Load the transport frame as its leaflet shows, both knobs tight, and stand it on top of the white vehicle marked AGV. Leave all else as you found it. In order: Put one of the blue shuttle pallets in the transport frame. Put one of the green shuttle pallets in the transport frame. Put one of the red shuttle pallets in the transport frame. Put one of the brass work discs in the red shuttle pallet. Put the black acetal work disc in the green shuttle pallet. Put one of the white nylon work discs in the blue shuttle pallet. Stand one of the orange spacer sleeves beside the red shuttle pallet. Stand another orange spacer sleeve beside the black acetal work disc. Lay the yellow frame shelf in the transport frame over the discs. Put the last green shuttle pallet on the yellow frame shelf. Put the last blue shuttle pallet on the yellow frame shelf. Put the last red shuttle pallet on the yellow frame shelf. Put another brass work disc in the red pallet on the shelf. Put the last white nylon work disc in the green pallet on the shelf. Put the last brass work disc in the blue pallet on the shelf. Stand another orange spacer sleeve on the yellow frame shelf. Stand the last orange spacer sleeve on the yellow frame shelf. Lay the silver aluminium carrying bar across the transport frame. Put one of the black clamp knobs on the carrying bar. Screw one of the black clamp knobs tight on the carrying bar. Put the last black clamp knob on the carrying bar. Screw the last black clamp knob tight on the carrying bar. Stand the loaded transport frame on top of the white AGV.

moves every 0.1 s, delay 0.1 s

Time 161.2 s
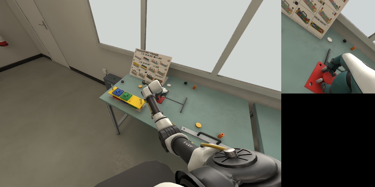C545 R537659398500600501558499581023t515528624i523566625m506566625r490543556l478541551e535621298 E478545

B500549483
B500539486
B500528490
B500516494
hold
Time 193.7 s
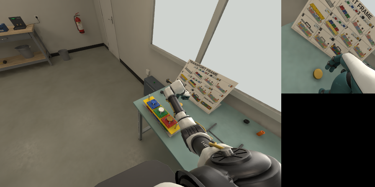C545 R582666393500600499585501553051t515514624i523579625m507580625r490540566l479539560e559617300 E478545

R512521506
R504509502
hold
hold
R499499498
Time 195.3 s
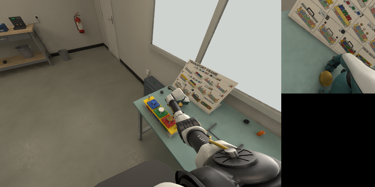C545 R587681396500600500585500553049t515515624i523579625m507579625r490540566l479539560e555615304 E478545

Rt500508501i500492501m500492501
Rt501511498i500496499m500496499r500500499l500500499
Rt502521495i499492498m499493497r500500497l500500497
Rt503530490i498487496m499488495
R500497499r500500497l501500497
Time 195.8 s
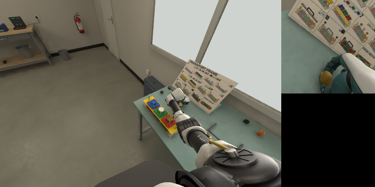C545 R587681396500600500585500553033t515524624i524572625m506572625r490540564l479539558e555615304 E478545

R500490498t503529490i498483496m500484495r500500497l501500498
R498480498t501521494i499486497m500487496r500500497l501501498
R490467498t501519495i499487497m500489497r500500497l500500498
R480457497t501521494i499488497m500489497r500500497l500500498
R471452495t501522494l500500498
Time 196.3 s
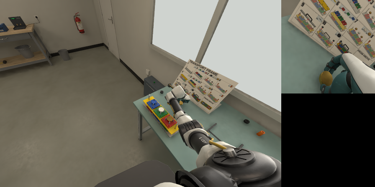C545 R583671395500600500585499553033t515524624i524571625m506572625r490540560l479540554e557617301 E478545

R466451494t502524493i498487497m500488496r500501497l500501498
R461453493l500501498
R456457493t502523493i498488497
R448472492r499501499l500501499
R442486491
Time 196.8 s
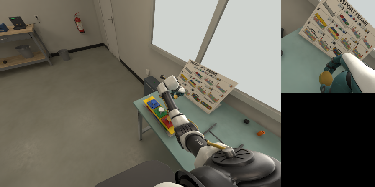C545 R563650392500600501585499553033t515524624i524571625m506572625r490541557l479541552e549619300 E478545

R440497490
R440501491t502522494m500489497r500502499
R443506490
R448508491
R459508493
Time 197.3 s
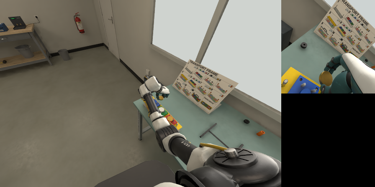C545 R535652388501600500585499553033t515524624i524571625m507572625r490543556l478542551e528621297 E478545

R470506495500500501500
R484502496
R495499498t502522494i499489498
hold
hold
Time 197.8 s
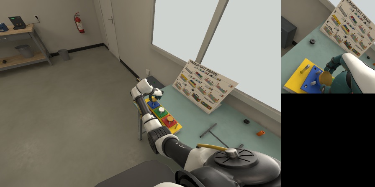C545 R527654387500600500585500553033t515524624i524571625m507572625r490543556l478542551e523620296 E478545

Rt502521494
R499500499
R499505499501500500500t502520495i498490498m499490497
R499508499
R499508498
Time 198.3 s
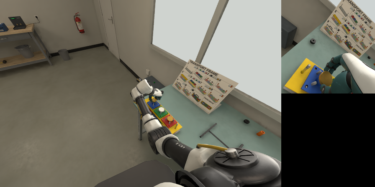C545 R527657387500600501585500553033t515524624i524571626m506572625r490543556l478542551e523621295 E478545

R499506499
R500505499
R500503499t502519495i499490497
hold
hold
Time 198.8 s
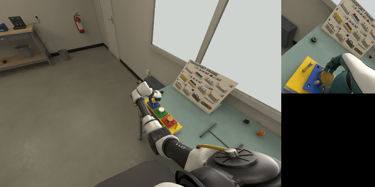C545 R527660387500600501585500553033t515523624i524571625m506572625r490543556l478542551e523621295 E478545

Rt502521495
Rt502522493i498489497m500489496
Rt501517495i499491498m500492497
Rt500506499i500497499m500497499
Rt500499500i500501500m500501500
Rt500497500i500503500m500503500
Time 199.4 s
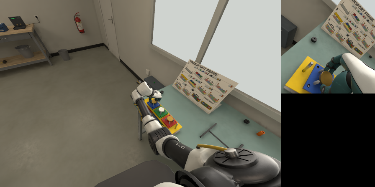C545 R527660387500600501585500553035t515522624i524572625m506572625r490543556l478542551e523621295 E478545

Rt500495500i500505500m500505500
Rt500493500i500507500m500507500r500498504l500499501
Ri500504500m500504500r500499504l501498505
Rt500497500r500498507l500499504
Rr500500504l500499503
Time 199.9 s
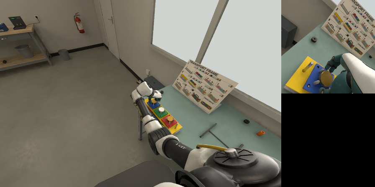C545 R527660387500600501585500553049t515515624i524578625m506579625r490541560l479540555e523621295 E478545

R500492498r500500503l500500502
R502484498r500500502
R513477495500501500500r500500502l500500502
R528475491r500500502
R545480486500502500500r500500502l500500502
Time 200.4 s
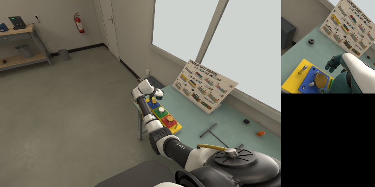C545 R532653385500600501585500552049t515515624i524578625m506579625r490541565l478540558e527622295 E478545

R554487483500503500500r500499501
R557498482500503499500r500499501l501500501
R555505483500503499500
R545510485l501499501
R533509489500502500500
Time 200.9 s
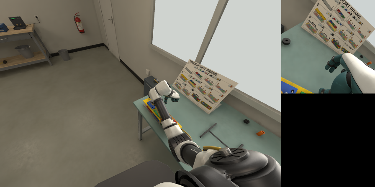C545 R559653378500600501588500548049t515515624i524578625m506579625r490540566l479539559e550627289 E478545

R517505494
R506501498
hold
hold
R499498499
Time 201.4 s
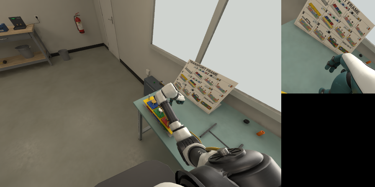C545 R564655377500600501588500547049t515515624i524578625m506579625r490540566l479539560e555627287 E478545

B498499500
B494494500
B487487500
B480481500
B475476501
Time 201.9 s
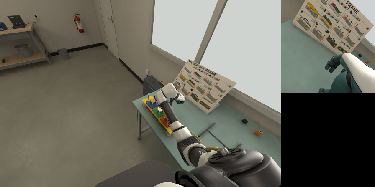C545 R565655376500600501588499547049t515515624i524578625m506579625r490540566l479539560e557627286 E478545

B471472501
B470471501
B470472500
B472473500
B476477500
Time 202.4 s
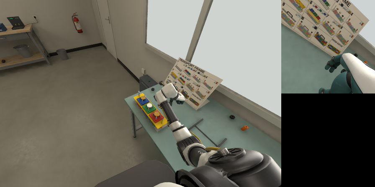C545 R563654377500600501588500547049t515515624i524578625m506579625r490540566l479539560e554627287 E478545

B481482501
B487488500
hold
hold
hold
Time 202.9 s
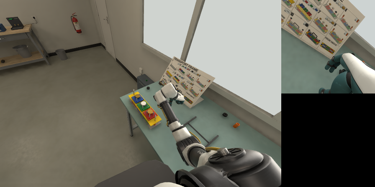C545 R563654377500600501588500547049t515515624i524578625m506579625r490540566l479539560e553627287 E478545

hold
hold
hold
hold
hold
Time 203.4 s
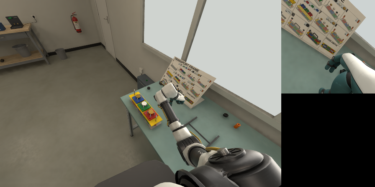C545 R564655377500600501588500547049t515515624i524578625m506579625r490540566l479539560e555627287 E478545

hold
hold
hold
R511498500t500505500i500495500m500496500
R525498502500501500500
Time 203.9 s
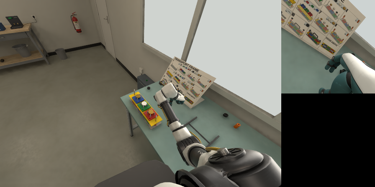C545 R565654377500600501588500547047t515516624i524577625m506578625r490540566l479539560e556626287 E478545

R541498504500502500500m500496500
R551498505500503500500t500504500i500496500m500496500
R559498505m500496500
R561498504500502500500t500503500i500499500m500499500
R561497503500503500500t501512498i499494499m500495499r500500498l500500498
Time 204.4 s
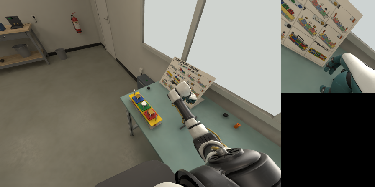C545 R591655379500600500590500544035t515522624i524571625m506572625r490540566l479539560e577618288 E478545

R562497500t500503500i500499500m500499500r500500499l500500499
R561497496501503499500t501509498i499495499m500494499r500500498l500501498
R562498492501503499500t499495501i500503501m500501501r500500501l500500501
R560498488500503500500
R559497484500503500500
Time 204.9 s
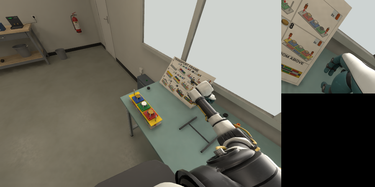C545 R623655378500600500592500539029t515526624i523570625m506570625r490540566l479539559e596604285 E478545

R557497480500503499500
R556498475500503499500t500499500
R555501470500503500500
R553505466500503500500
R549512463500503500500
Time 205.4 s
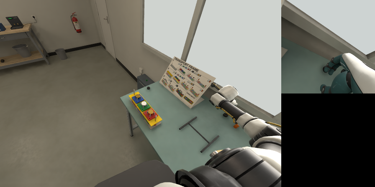C545 R652656365500600500594500535032t515523624i523571626m506570625r490540566l479539559e611586278 E478545

R544516462500503499500
R540519462500503499500
R536519463500503500500
R529517468500503500500
R520512476
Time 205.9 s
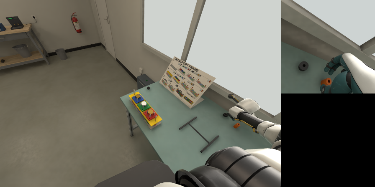C545 R672666348499600500595500530033t515523624i523571626m506570625r490540566l479539559e614584273 E478545

R509505487
hold
hold
hold
hold
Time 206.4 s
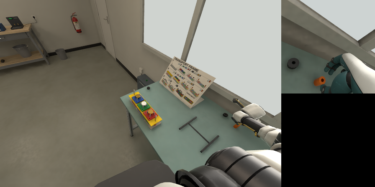C545 R675669345500600500596500529033t515523624i523571626m506570625r490540566l479539559e613585272 E478545

hold
R497496499
hold
R497495499
R497496499
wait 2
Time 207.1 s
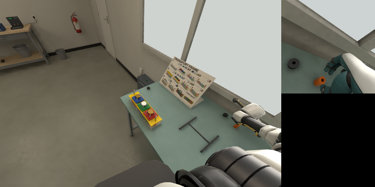C545 R675668345500600500596500529033t515523624i523571626m506570625r490540566l479539559e613585272 E478545

R498507498
R498516497
R497520498500501500500
R497514499
R497507499
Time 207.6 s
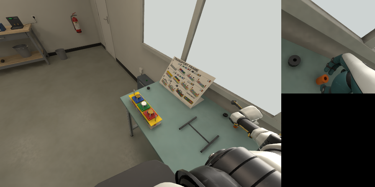C545 R675675345500600500596500529033t515523624i523571626m506570625r490540566l479539559e607595275 E478545

hold
hold
hold
hold
Rt500505500i500494500m500495500
Rt500510500
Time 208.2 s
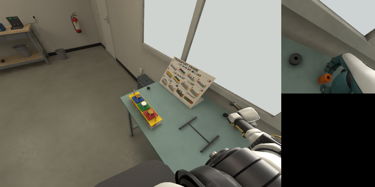C545 R675676344500600500596500529032t515523624i523571626m506570625r490540566l479539559e606596275 E478545

Rt500504500i500494500m500495500
Rt500504500i500494500m500495500
Rt500503500m500495500
Rt501507499i500496499m500497499r500500499l500500499
Rt502517495i499492497m500493497r500500497l500500498
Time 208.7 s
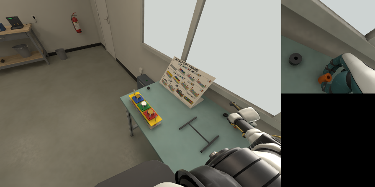C545 R675676344500600500596500528017t515531624i524562626m506562626r490540566l479539559e606596275 E478545

Rt502520493i499491497m500492496l501500497
R497495499t502516494i499492497r500500497l501501497
R497487499i498491497m500491497r500500497
R494478501500499500500t502514496m500492497r500500497l501501498
R479475510500494500500t502514496r500500497l500500498
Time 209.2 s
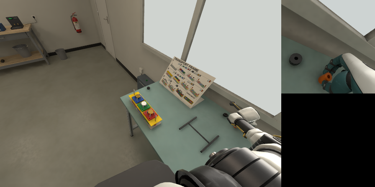C545 R675674344500600500596500529013t515534623i524561625m506562625r490540562l479540556e610591273 E478545

R460480519500490500500r500500497l500500498
R446484526500487500500t502513496i499493498m499493497l500500498
R442486529499486500500t501512496m499494497r500501498l500501498
R441487530500485501500m500494498l500501498
R442487530500485501500t501511497i499494498m500495498r499501498
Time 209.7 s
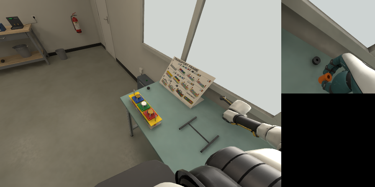C545 R653666356501600500588500547013t515533624i524561625m506561625r491540558l479540552e615580272 E478545

R442487530500485500500r499501499l500501499
R440487530500485500500
R441488528500486500500t502510497r500502499
R441488528500486501500
R440489528500486501500
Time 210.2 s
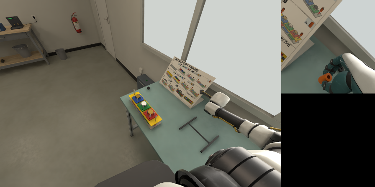C545 R623660371501600500573500568013t515533624i524561625m506561625r490542556l478542551e608595275 E478545

R440490527500486500500
R440490526500486500500
R439489525500486500500
R439489524500486500500
R439489523501486500500
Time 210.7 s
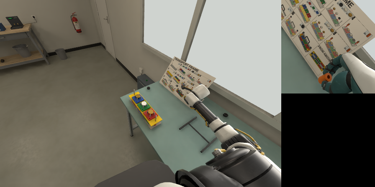C545 R593656385500600499554500584013t515533624i524561625m506561625r490543556l478542551e587613284 E478545

R439490522501486500500
R438489521500486500500
R438489519500486500500
R437489519500486500500
R438490517500486500500
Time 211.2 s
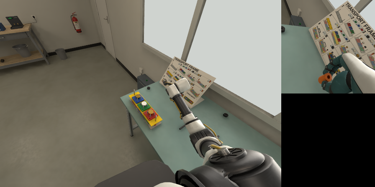C545 R562651396500600500532500595013t515533624i524561625m506561625r490543556l478542551e561620295 E478545

R437489517500486501500
R436488516501486501500
R437487515501486500500
R438488514500485500500
R436487514500485500500
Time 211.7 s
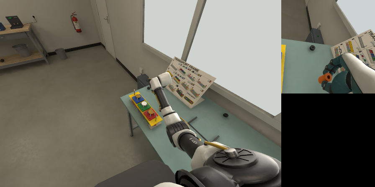C545 R530646404500600500507500600013t515533624i524561625m506561625r490543556l478542551e537616304 E478545

R436488514501485500500
R436488513501485500500
R438488513500485500500
R442487512500486501500
R453489509501489501500
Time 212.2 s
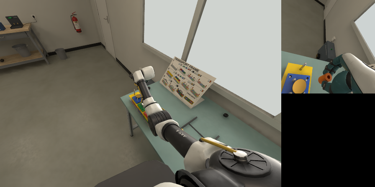C545 R498641412501600499481501598013t515533624i524561625m506561625r490543556l478542551e518603312 E478545

R467493506501492500500
R482495502
Rm500496499
hold
hold
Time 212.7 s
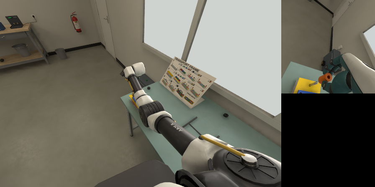C545 R487639414500600500471500596014t515533624i524561625m506562625r490543556l478542551e513598314 E478545

R500499499
hold
Rt501510497
R500502498
R500510496501500499500
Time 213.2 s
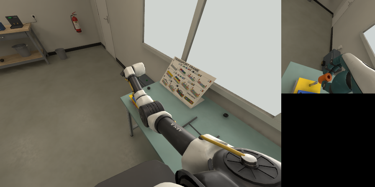C545 R487639415500600500471500596014t515533624i524561625m506562625r490543556l478542551e513598314 E478545

R500516495502500499500
R499515495
R500511498
R500510498
R500514499
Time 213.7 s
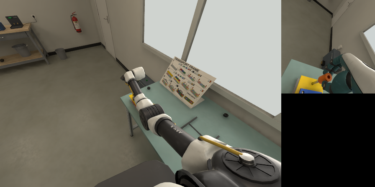C545 R487646414501600502471499596014t515533624i524561625m506562625r490543556l478542551e513600312 E478545

R499520498
R499523498
R500524498
R500521498
R500517498
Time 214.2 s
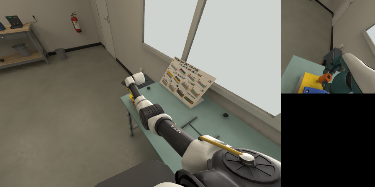C545 R487656414501600502471499596013t514533624i524561625m506562625r490543556l478542551e513600313 E478545

R499509499
R499503498
hold
R500498498
hold
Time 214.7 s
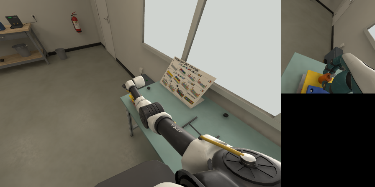C545 R487662413501600502471499596013t514533624i524561625m506562625r490543556l478542551e513599313 E478545

Rt502509497
hold
hold
R501498498t502510497i498494498
R501499498t502512497i498493498m500495498
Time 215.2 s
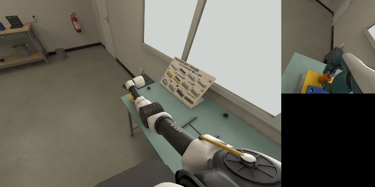C545 R487662414501600502471499596014t515533624i524561625m506562625r490543556l478542551e513599313 E478545

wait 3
Rt502509497i499494498m500496498
Rt501503499i500498499m500498499
Rt500499500i500501500m500501500
Rt500497500i500503500m500503500
Rt500495500i500505500m500505500
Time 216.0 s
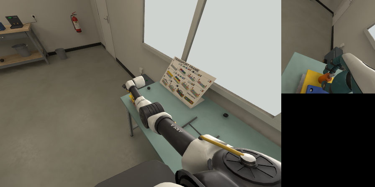C545 R487662414501600502471499596017t515531624i524563625m506563625r490543556l478542551e513599314 E478545

Rt500491500i500509500m500509500r500498503l500499503
Rr500498506
Ri500504500m500504500r500498506l501498506
R500497498r500500502
R500490498i500499500r500500502l500500503
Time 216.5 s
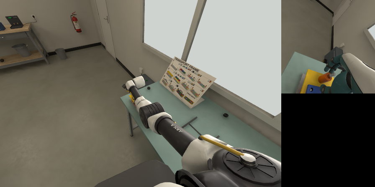C545 R488662413501600502471499596034t515523624i524571625m506571625r490540562l479539557e513599313 E478545

R500480498r500500502l500500502
R501465498r500500503l500500502
R505456496500499500500
R521460491500498500500r500500502
R538474484499496500500
